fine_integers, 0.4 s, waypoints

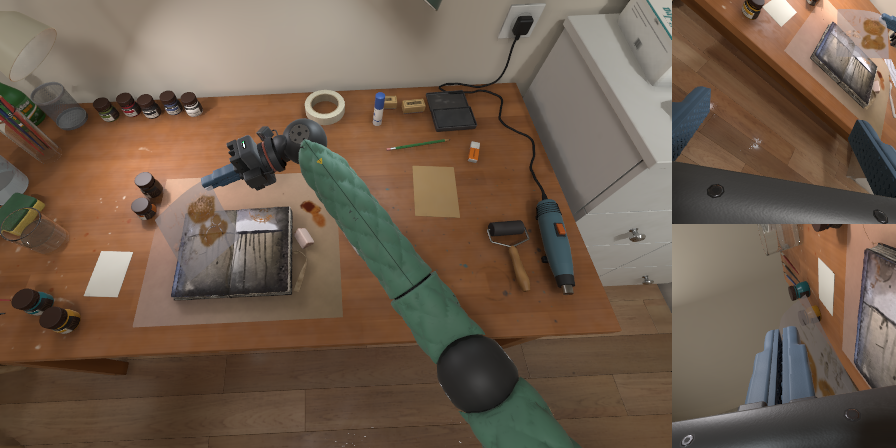R 1117 -398 148, 49 84 -23, -12 -19 -97, 2. L 814 154 279, 63 -54 -56, -40 -84 36, 110. Camera 662 -294 696, 33 -33 -89, -74 -68 -2
111671,-39767,14797,-17503,4757,-3744,153,81382,15421,27863,23795,-3165,10606,11000

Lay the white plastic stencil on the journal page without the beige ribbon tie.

111785,-38424,9183,-18979,5124,-3461,0,81379,15477,27867,23790,-3164,10623,11000
